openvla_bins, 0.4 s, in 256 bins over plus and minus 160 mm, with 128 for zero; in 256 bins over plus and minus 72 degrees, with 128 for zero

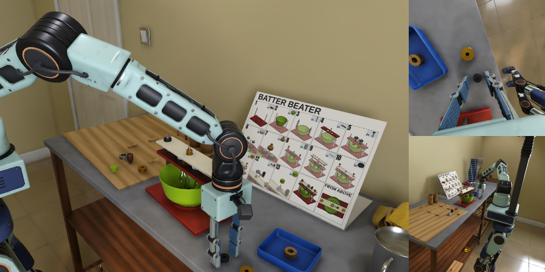R 47 267 746, 0 92 39, -80 24 -55, 42. Base. Camera 559, 0 -92 -39

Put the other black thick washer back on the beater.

128 128 128 129 128 128 5 128 128 128
